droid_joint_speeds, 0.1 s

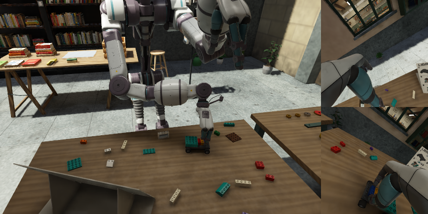R joints 49 5 -71 84 4 -94 87, 638 162 63, 1 -1 -100, 93 -36 1, 19, tips 22 31 153, 23 84 155, 9 55 79. L joints 77 3 -23 75 16 -105 22, 857 44 574, 0 0 -100, -100 1 0, 85, tips 22 14 152, 21 -129 153, 9 -55 93. Torso joints 568. Base. Camera 1313 -267 723, -83 23 -52, 27 96 -1

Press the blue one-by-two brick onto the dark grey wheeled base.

[0.08, 0.34, 0.05, 0.51, 0.19, 0.00, -0.32, 0.77, 0.000, 0.019, 0.000, 0.000, 0.000, 0.000, 0.000, -0.013, 0.024, -0.29, 0.59, -0.30, 0.58, 0.83, 0.15, -0.08, 0.34, 0.001, -0.036, 0.009, 0.000, 0.060, 0.010, 0.000, 0.000, 0.000, 0.002, 0.000, 0.000, 0.00]
